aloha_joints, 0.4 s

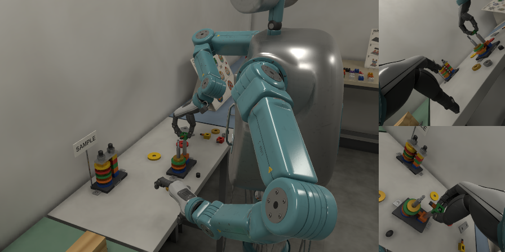R joints 92 20 -116 135 38 -96 127, 347 -74 138, 0 -1 -100, 100 -10 0, 22, tips 15 28 124, 21 64 125, 5 65 125. L joints -53 60 -6 125 53 24 -22, 274 250 82, 55 -33 -77, -66 40 -64, 96, tips 15 12 123, 21 -106 124, 4 -106 125. Torso joints 352. Base. Camera -36 970 710, 30 -85 -44, -94 -33 0
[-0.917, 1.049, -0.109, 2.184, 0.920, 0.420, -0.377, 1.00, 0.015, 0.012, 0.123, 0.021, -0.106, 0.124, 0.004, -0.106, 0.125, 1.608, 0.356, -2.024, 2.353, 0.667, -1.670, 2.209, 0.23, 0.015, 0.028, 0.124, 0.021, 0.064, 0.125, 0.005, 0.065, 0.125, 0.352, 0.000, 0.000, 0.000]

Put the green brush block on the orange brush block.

[-0.917, 1.049, -0.109, 2.184, 0.920, 0.421, -0.377, 1.00, 0.015, 0.012, 0.123, 0.021, -0.106, 0.124, 0.004, -0.106, 0.125, 1.582, 0.353, -2.046, 2.337, 0.631, -1.663, 2.214, 0.07, 0.017, 0.038, 0.121, 0.021, 0.058, 0.123, 0.004, 0.061, 0.124, 0.352, 0.000, 0.000, 0.000]
